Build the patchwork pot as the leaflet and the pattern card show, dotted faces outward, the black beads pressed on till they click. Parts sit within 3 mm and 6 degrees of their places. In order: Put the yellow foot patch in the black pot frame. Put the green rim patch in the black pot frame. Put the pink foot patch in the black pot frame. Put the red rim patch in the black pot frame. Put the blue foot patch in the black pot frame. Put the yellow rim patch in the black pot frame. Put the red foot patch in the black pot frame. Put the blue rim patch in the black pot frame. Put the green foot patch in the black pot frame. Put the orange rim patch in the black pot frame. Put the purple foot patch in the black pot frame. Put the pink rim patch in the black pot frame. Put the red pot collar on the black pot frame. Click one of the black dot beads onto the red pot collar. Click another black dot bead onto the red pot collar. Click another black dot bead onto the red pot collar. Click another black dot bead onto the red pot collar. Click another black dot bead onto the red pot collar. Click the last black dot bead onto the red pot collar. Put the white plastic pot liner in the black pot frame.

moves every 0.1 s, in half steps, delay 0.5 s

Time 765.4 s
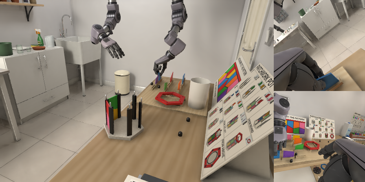C523 R472563535546589499544476414096t515488623i526605624m505606625r484606622l460602603e454506629 L542593538500600500592500462000t514460624i521446625m505446625r489460561l473462556e575503592

L500490500
L500486500r500499499l500499499
L500482500
L502478500
L502476502
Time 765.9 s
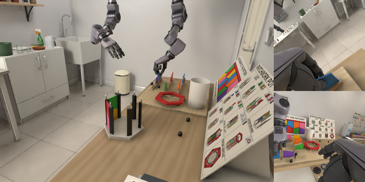C523 R472563535546589499544476414096t515488623i526605624m505606625r484606622l460602603e454506629 L542593537500600500592500462000t514460624i521446625m505446625r488459558l473461552e575503592

L502474500
L500474500
L500476500
L500476502
L500476500
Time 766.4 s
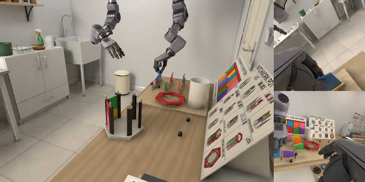C523 R472563535547589499544476414096t515488623i526605624m505606625r484606622l460602603e454506629 L542588537500600500593500462000t514460624i521446625m505446625r488458556l472460551e577502594

L502476498
L500476500
L498476502
L500476502500494500500
L502476500500488500500
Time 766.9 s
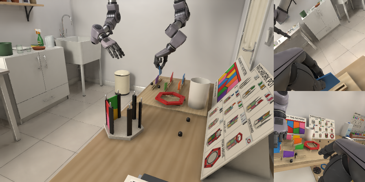C523 R472563535547589499544476414096t515488623i526605624m505606625r484606622l460602603e454506629 L542580538500600500592500462000t514460624i521446625m505446625r488458556l472460551e582500596

L500476500502478500500
L498474498500470500500
L500476496500466500500
L501476494500464500500
L499478492500464500500
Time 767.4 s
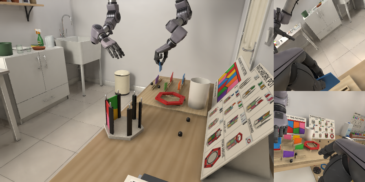C523 R472563535547589499544476414096t515488623i526605624m505606625r484606622l460602603e454506629 L542574538500600500594500466000t514460624i521446625m505446625r488458556l472460551e586498598

L499480490498464500500
L499482486498464500500
L498484482500464500500
L498486480500464500500
L500488478498464500500
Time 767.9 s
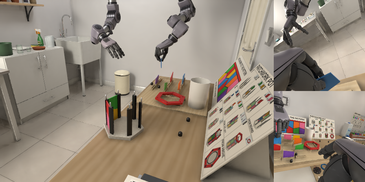C523 R472563535547588499544476414096t515488623i526605624m505606625r484606622l460602603e454506629 L542567536500600500600500497000t514460624i521446625m505446625r488458556l472460551e593493604

L500490478498466500500
L500492476500466500500
L498494476500464500500
L498494476498464500500
L500494476498466500500
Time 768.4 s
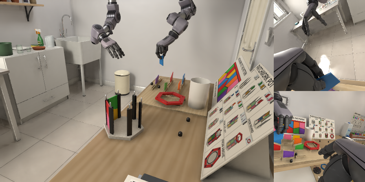C523 R472563535547589499544476414096t515488623i526605624m505606625r484606622l460602603e454506629 L542563532500600500596500528000t514460624i521446625m505446625r488458556l472460551e594492608

L500492476500466498500
L498492476500466498500
L498492474500464500500
L500494476500464500500
L500494476498464498500
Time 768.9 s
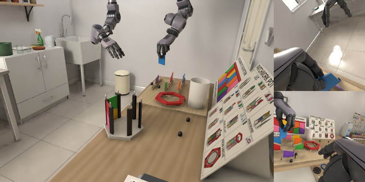C523 R472563536546589499544476414096t515488623i526605624m505606625r484606622l460602603e454506629 L541561525500600500579500561000t514460624i521446625m505446625r488458556l472460551e588494612

L498494478498466498500
L496494478500466498500
L498494476500464498500
L498494476500464500500
L498494480500468500500
